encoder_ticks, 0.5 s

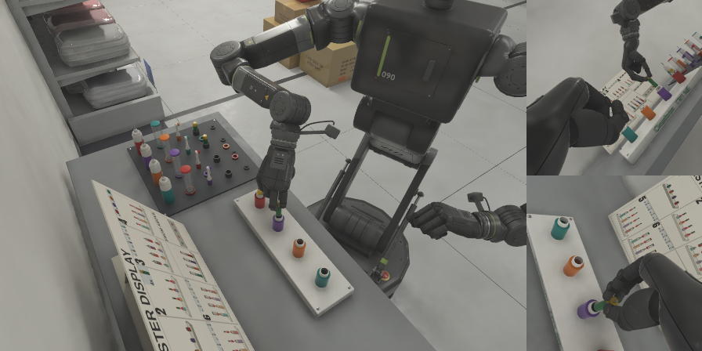R joints 68 43 -74 117 44 -73 53, 470 -104 123, 0 0 -100, 94 35 0, 4, tips 15 38 124, 23 54 125, 5 60 125, -10 43 56, -22 42 51. L joints 7 77 -49 121 38 28 1, 352 177 106, 55 -57 -61, -25 58 -77, 0, tips 35 -65 102, 21 -42 64, 6 -40 64, -10 -38 59, -22 -37 55. Torso joints 278. Base. Camera 916 159 741, -57 -40 -72, -59 80 2
2819,2535,1208,3375,2550,1217,2647,4,15,38,124,23,54,125,5,60,125,-10,43,56,-22,42,51,2126,2922,1485,3424,2476,2367,2062,0,35,-65,102,21,-42,64,6,-40,64,-10,-38,59,-22,-37,55,278,0,0,2048

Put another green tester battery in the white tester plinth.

2818,2521,1196,3378,2524,1197,2655,0,15,50,120,22,49,123,5,51,121,-10,43,56,-22,42,51,2126,2922,1485,3424,2477,2367,2062,0,35,-65,101,21,-42,64,6,-40,64,-10,-38,59,-22,-37,55,278,0,0,2048
